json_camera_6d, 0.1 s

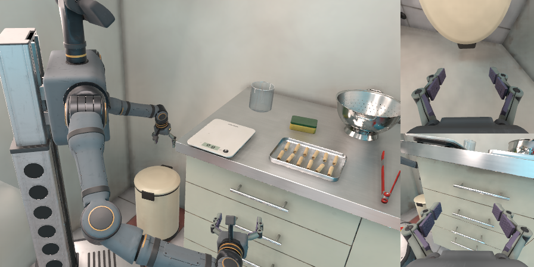R 117 251 1081, 25 -40 88, 97 4 -25, 106. L -192 57 1984, 4 71 71, -95 -19 25, 94. Camera 1543, 5 -87 -49
{"right": {"position": [0.117, 0.251, 1.081], "rotation": [-0.062, -0.916, -0.396, 0.967, 0.043, -0.252], "gripper": 0.106}, "left": {"position": [-0.192, 0.057, 1.984], "rotation": [-0.312, 0.680, -0.663, -0.949, -0.191, 0.250], "gripper": 0.094}}

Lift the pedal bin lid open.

{"right": {"position": [0.116, 0.273, 1.093], "rotation": [-0.063, -0.916, -0.396, 0.967, 0.042, -0.253], "gripper": 0.106}, "left": {"position": [-0.194, 0.078, 1.995], "rotation": [-0.312, 0.680, -0.663, -0.949, -0.192, 0.250], "gripper": 0.094}}
